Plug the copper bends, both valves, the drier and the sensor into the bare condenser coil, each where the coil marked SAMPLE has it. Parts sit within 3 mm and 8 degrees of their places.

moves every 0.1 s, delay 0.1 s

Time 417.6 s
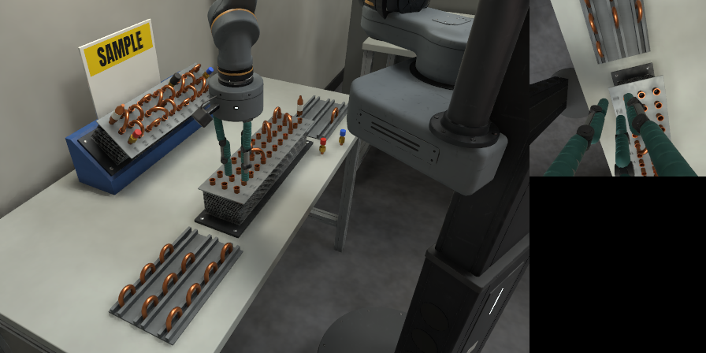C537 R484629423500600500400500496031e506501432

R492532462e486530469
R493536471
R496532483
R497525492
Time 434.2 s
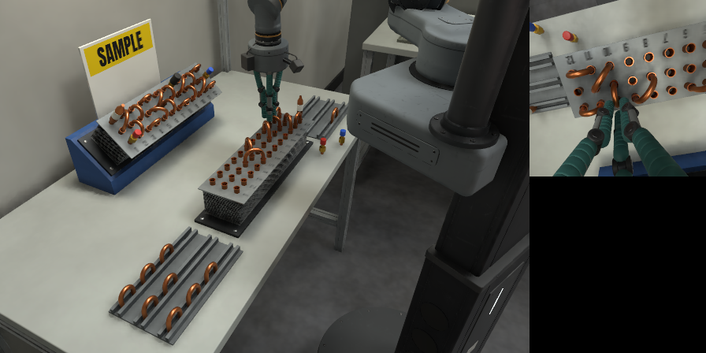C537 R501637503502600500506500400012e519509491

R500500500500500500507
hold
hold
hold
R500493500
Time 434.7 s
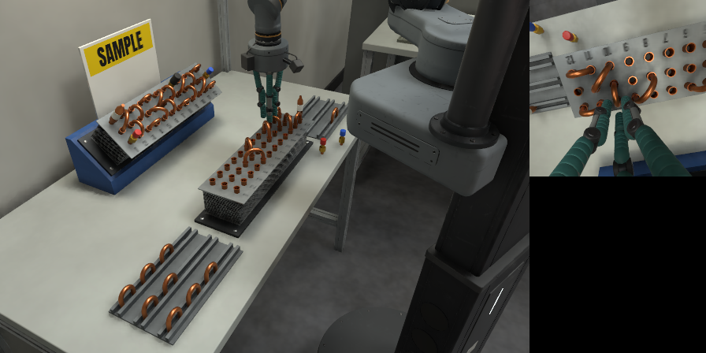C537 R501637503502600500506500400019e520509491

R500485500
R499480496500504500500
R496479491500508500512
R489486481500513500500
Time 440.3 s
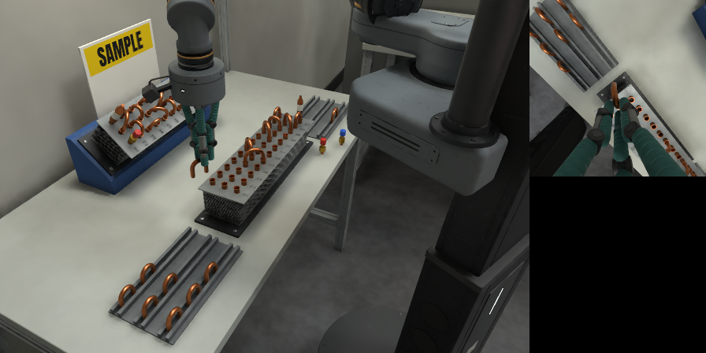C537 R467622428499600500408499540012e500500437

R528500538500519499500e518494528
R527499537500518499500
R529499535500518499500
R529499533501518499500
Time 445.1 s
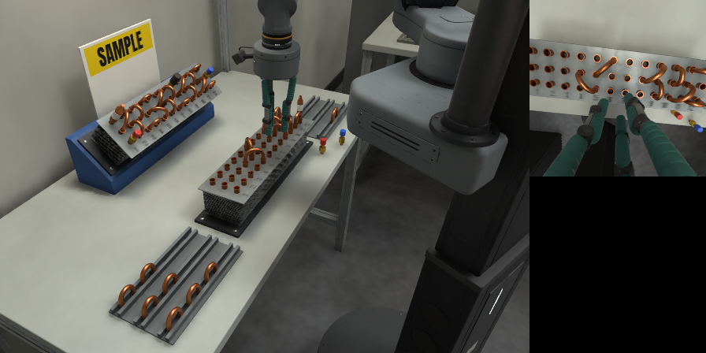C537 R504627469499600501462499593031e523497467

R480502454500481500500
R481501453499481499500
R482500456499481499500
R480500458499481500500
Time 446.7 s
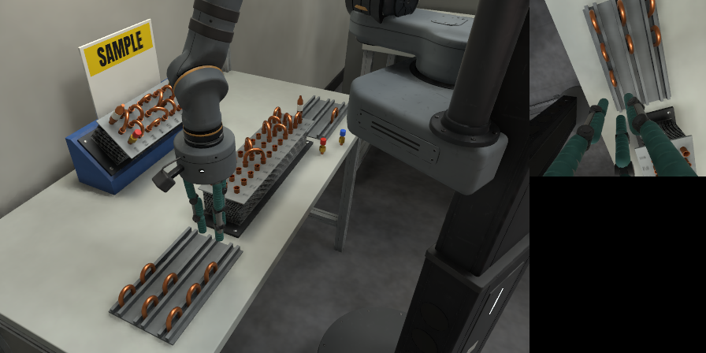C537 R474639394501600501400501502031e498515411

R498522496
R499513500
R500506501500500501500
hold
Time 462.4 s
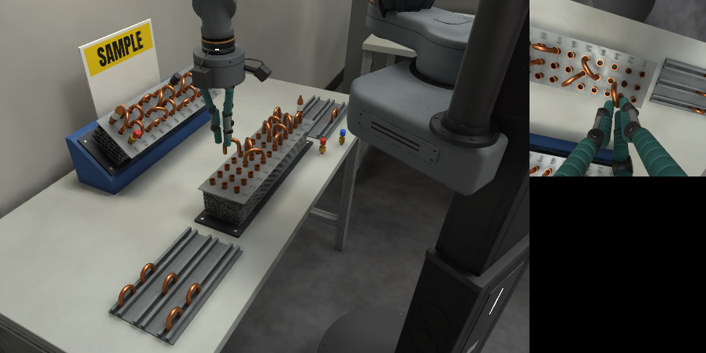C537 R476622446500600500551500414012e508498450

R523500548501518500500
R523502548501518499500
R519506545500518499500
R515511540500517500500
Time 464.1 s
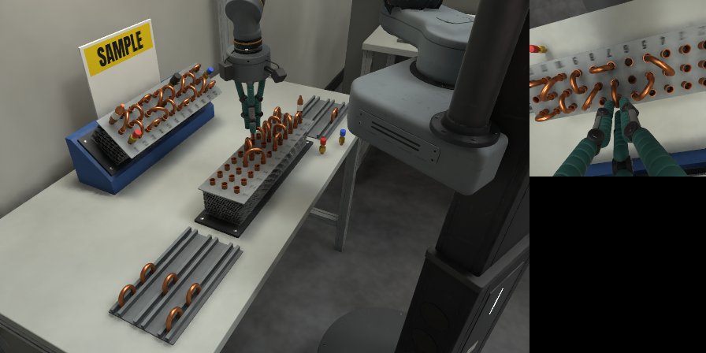C537 R490634481504600503505502400012e511506474

R501506501
R501505501
R500505501
R499505501
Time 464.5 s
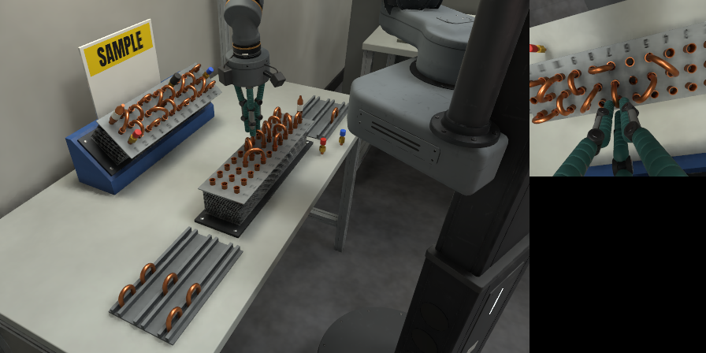C537 R490636481504600503505503400012e509508473

hold
R500501501
hold
hold
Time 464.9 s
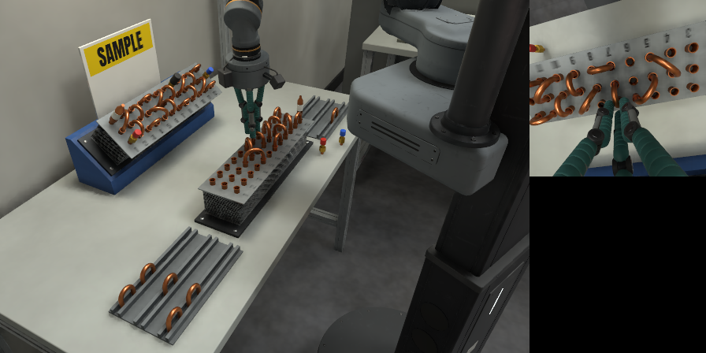C537 R490637481504600503505503400012e508509474

R500500501500500500515
R500500501500500500507
hold
hold
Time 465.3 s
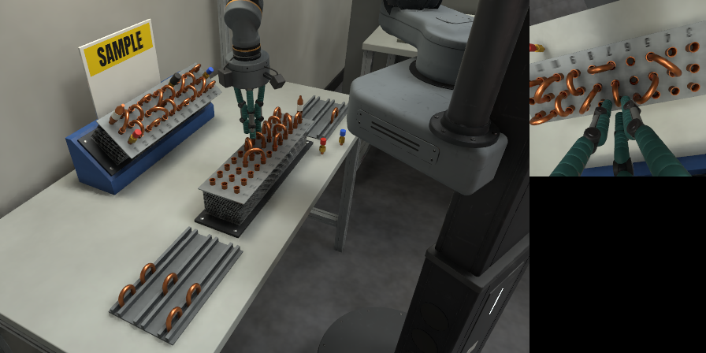C537 R490637482504600503505503400019e508509474

R500497499
R500490500
R500483498500502500500
R499480493500506500500
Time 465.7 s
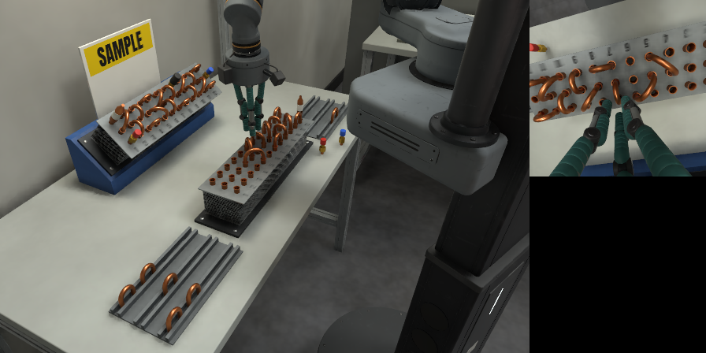C537 R490634481504600503505503400019e509507473

R496482485501510500500
R491491474501514500500
R486498464500517501512
R483499460500519501500
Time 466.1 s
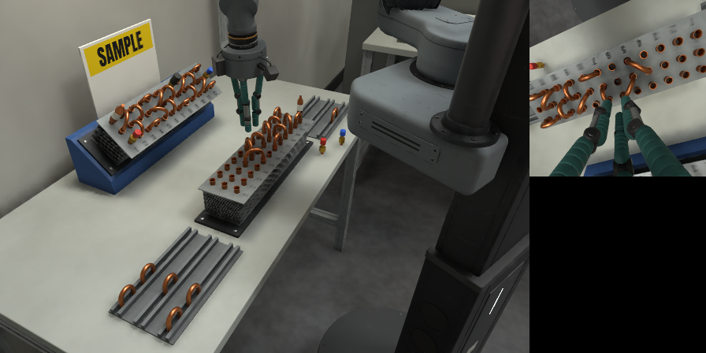C537 R487628473504600504488504401019e511502468

R482498458500519501500
R482499457500519501500
R482500455500519501500
R482500456500520501500
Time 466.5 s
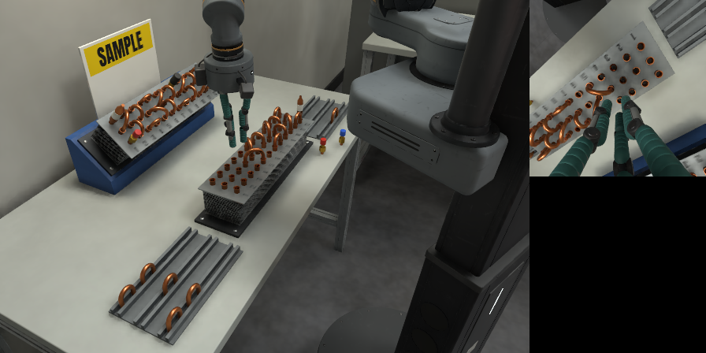C537 R480628454503600503459504409021e506502455

R482500456500519502500
R482500456499519502500
R482500457499519501500
R482500457500519501500
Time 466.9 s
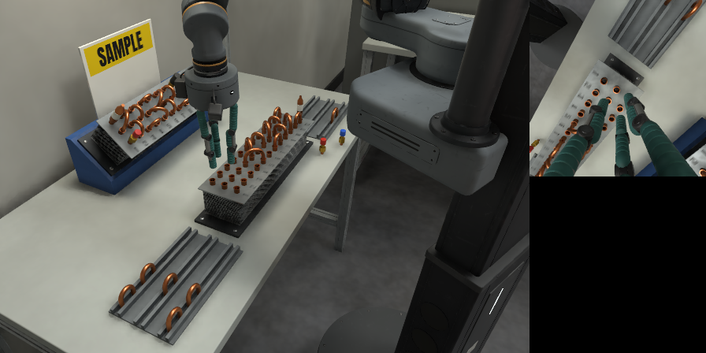C537 R474628437502600502437503422031e502503441

R482501457500519501500
R482500456499519501500
R482499456499519501500
R481499458500519502500
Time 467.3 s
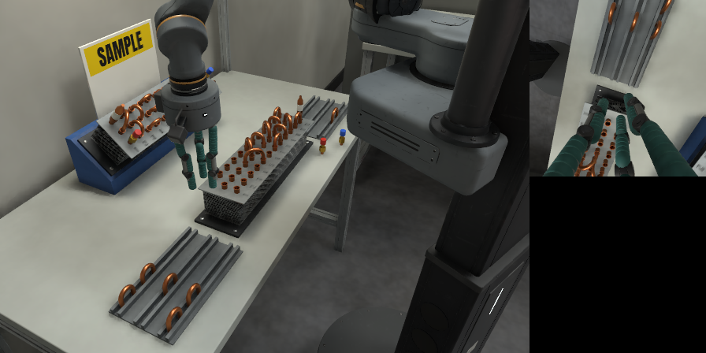C537 R467628417502600502417503444031e497506428

R480502458500519502500
R481509457499519501500
R482518458499519501500
R486530463499518501500
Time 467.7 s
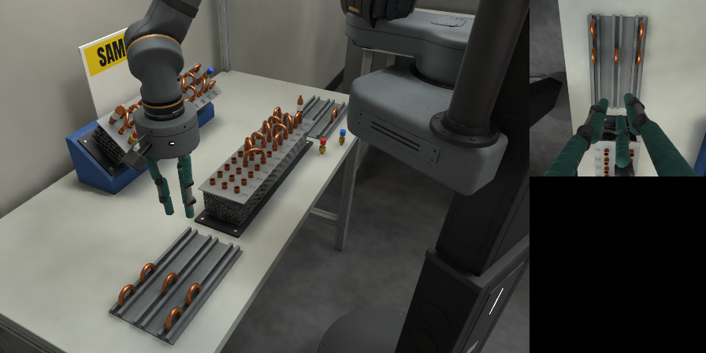C537 R458630396501600501404502474031e493511415

R490538471499516502500
R493537483500511502500
R496529493500506501500
R498519499
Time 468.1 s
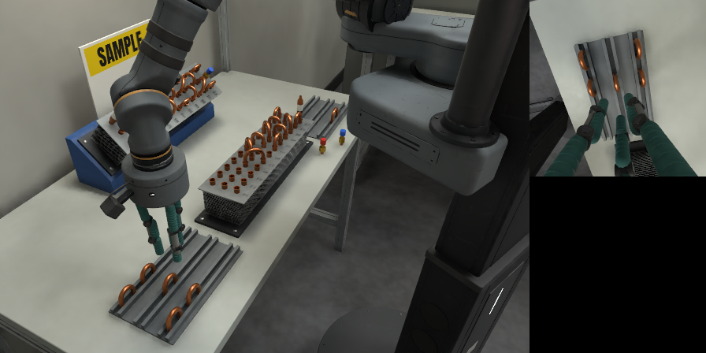C537 R454645385501600501400501494031e487525404

R499512500
R499505500499500501500
R500501500
hold
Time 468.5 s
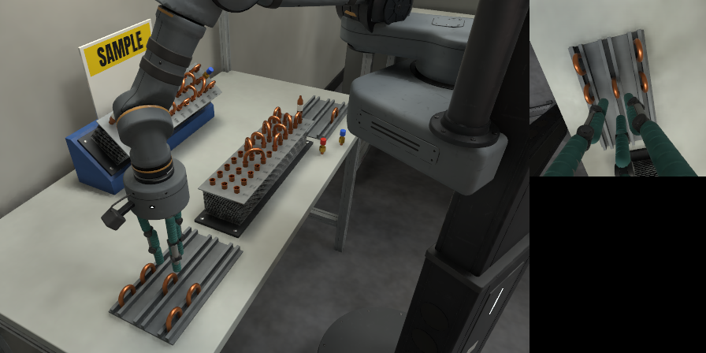C537 R454650384500600500400500495031e485530403

hold
R499507500
R498514500
R498518500
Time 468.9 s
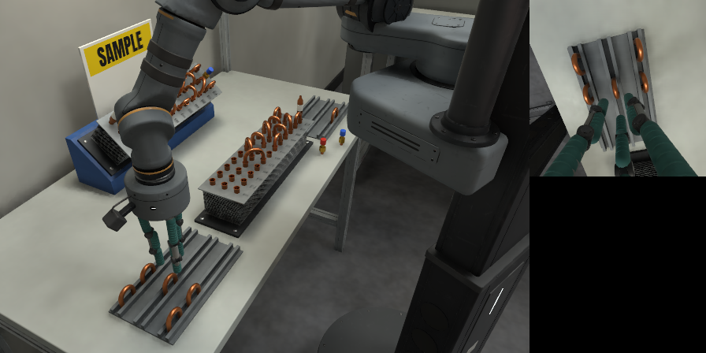C537 R454652385500600500400500495031e485531403

R498517500
R500513500
R500508499500499501469
R500504499
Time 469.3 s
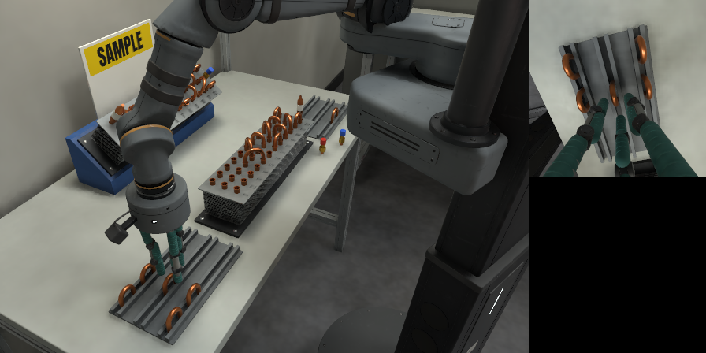C537 R453658385500600500400500495031e484537402

R501502499
R501501500
hold
hold
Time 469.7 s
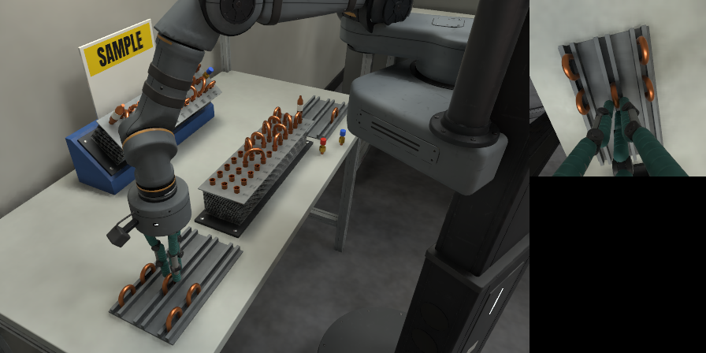C537 R454659384500600500400500495013e484537402

hold
hold
hold
R500491500
R500480500500501500500
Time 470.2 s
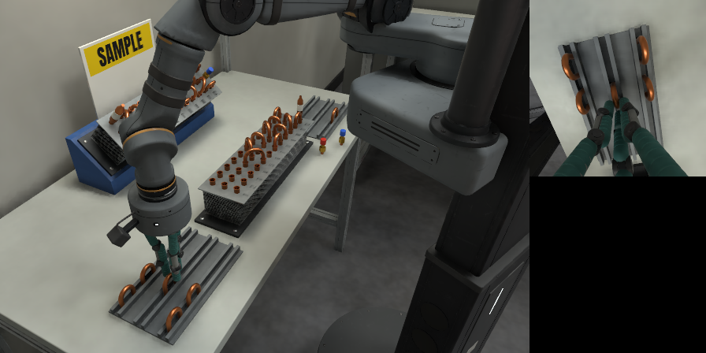C537 R454659384500600500400500495012e484537402

R503465505500505500500
R507455512500509499500
R512453519500512499500e517461521
R516455525500515499500
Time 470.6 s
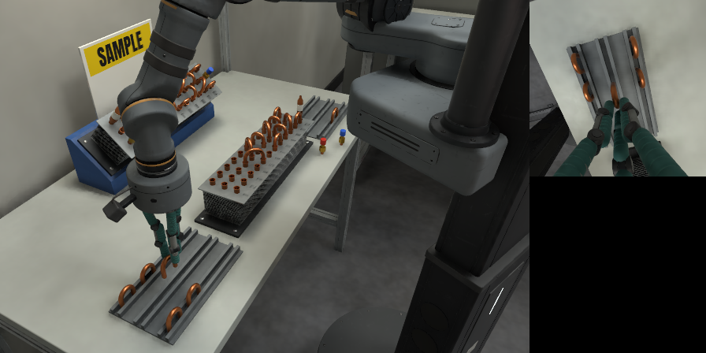C537 R455645387499600500400499501012e487525406

R519457529500517499500
R521460531500518498500
R522472534501518498500
R522485536501519499500
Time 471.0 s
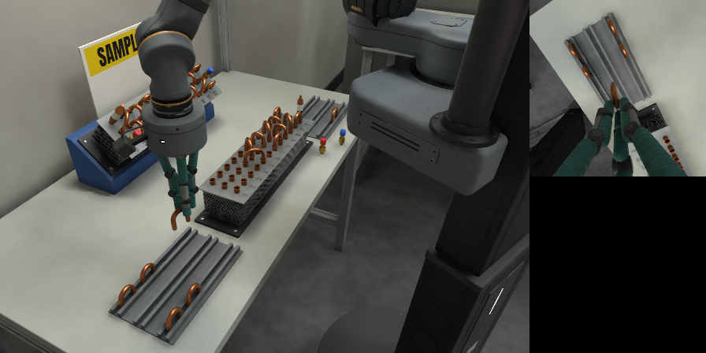C537 R461628397499600499403499522012e497508418

R522495537500520499500
R522499538500520499500
R523500537500519499500
R524499536500519499500
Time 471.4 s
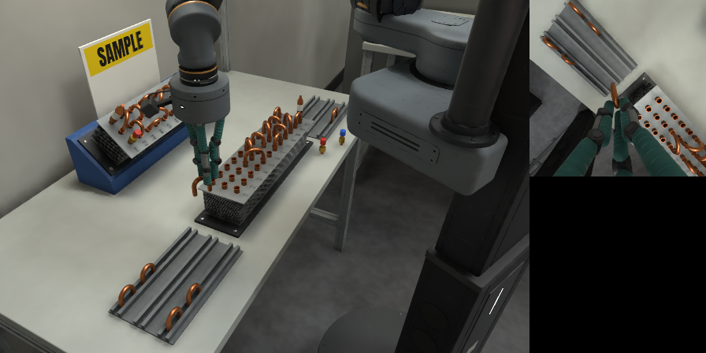C537 R470622413499600500413500549012e504501429

R525499537500520499500
R525499540501520499500
R524500540501519499500
R522501538500519500500
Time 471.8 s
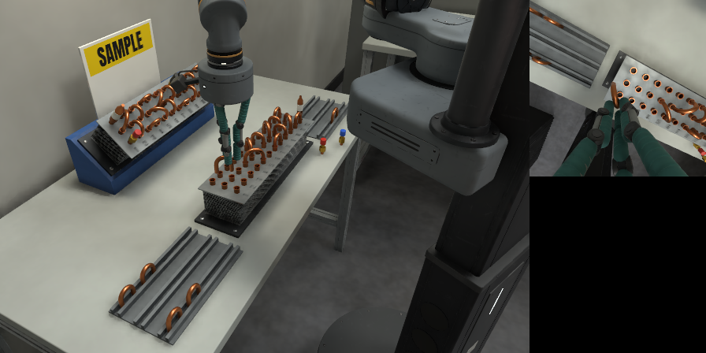C537 R481622432500600500434500575012e510497441

R522501538500520500500
R522500539500520500500
R522499539501519499500
R522500537501519499500
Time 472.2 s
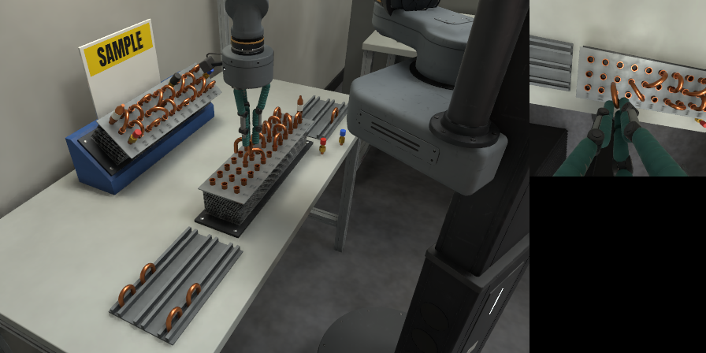C537 R491622449499600499460500591012e516495453

R520503533500519500500
R518507526500518500500
R512516518501514499500
R506523510501509499500
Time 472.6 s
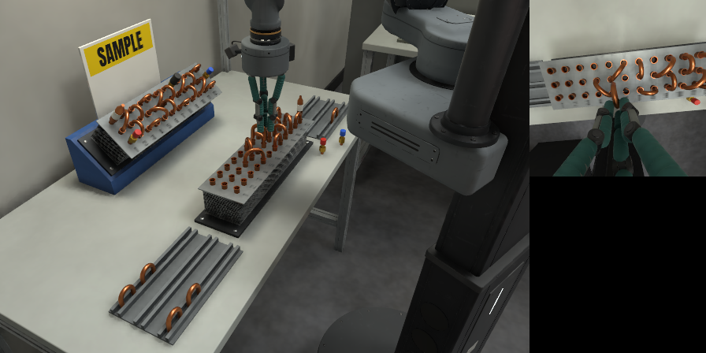C537 R499623464500600499487501599012e520495463

R502521504500504500500
R501513502
R501505501
hold
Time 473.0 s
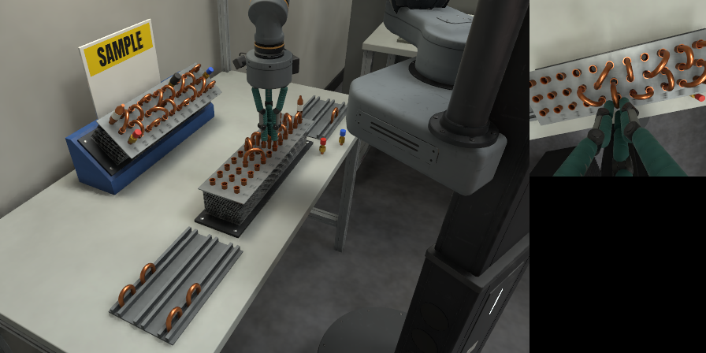C537 R501631466501600500495500600012e516501466

hold
hold
R499501499
R497503497500500501500e488501497
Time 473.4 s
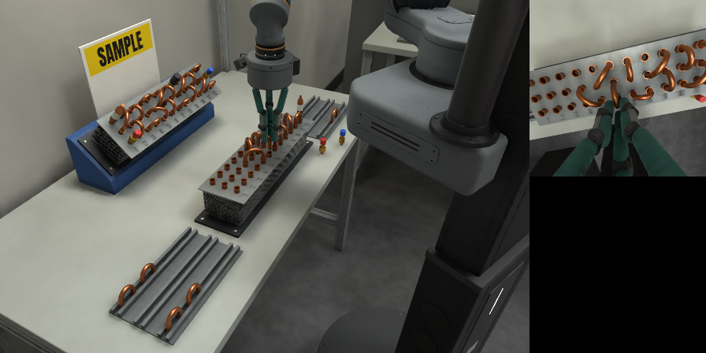C537 R501632467500600500495500600012e516501466

R496505497501500501500
R500506501504500500500
R503505503504500499500
R502504502
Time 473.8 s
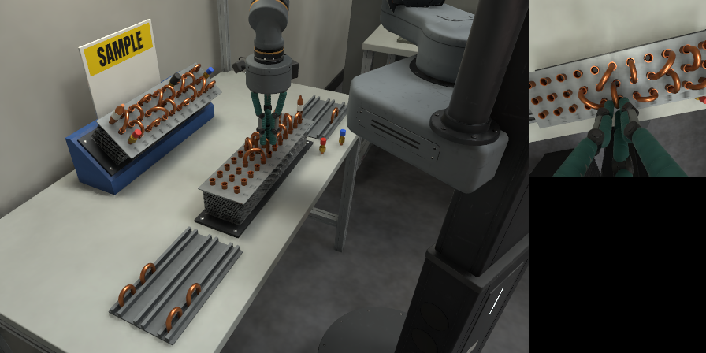C537 R500634466500600500495500600012e512502465

R501505500
R500505499e481500502
R500505499
R500507499e468495504
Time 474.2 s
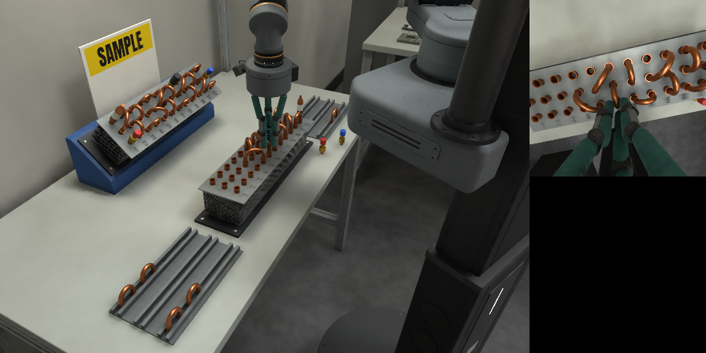C537 R500636466500600502495498600012e522507465

Re452486508
R501502499e443479510
Re441480510
Re441480510
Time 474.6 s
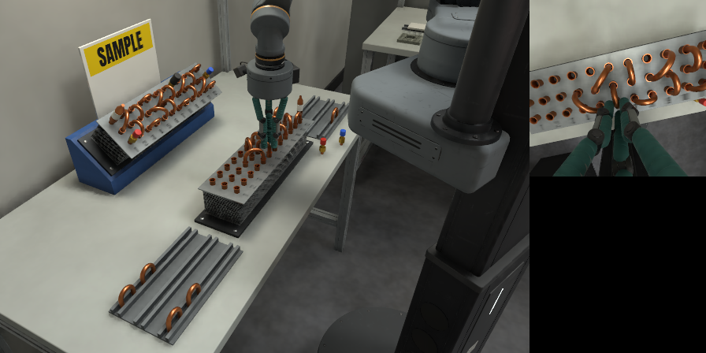C537 R500637466500600503495497600012e528511463

R501502499501500500500e441480510
Re442480510
Re442480510
Re517513494
